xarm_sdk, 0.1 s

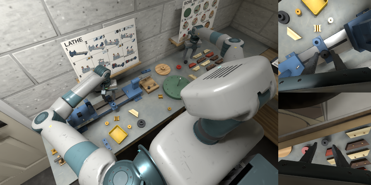R 616 -701 70, 0 1 -100, -42 -91 -1, 59. L 590 78 100, 0 0 -100, 36 93 0, 51. Base. Camera 48 221 926, 47 -34 -82, -56 -83 1
right.set_servo_cartesian([615.6, -700.6, 70.0, -179.6, 0.3, -25.0])
right.set_gripper_position(394)
left.set_servo_cartesian([590.0, 77.6, 99.8, -179.8, 0.1, 159.0])
left.set_gripper_position(336)
base.move(0.0, 0.0, 0.0)

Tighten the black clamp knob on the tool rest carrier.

right.set_servo_cartesian([615.7, -700.5, 70.0, -179.6, 0.3, -25.0])
left.set_servo_cartesian([590.1, 77.4, 99.9, -180.0, 0.5, 179.0])
base.move(0.0, 0.1, 0.0)
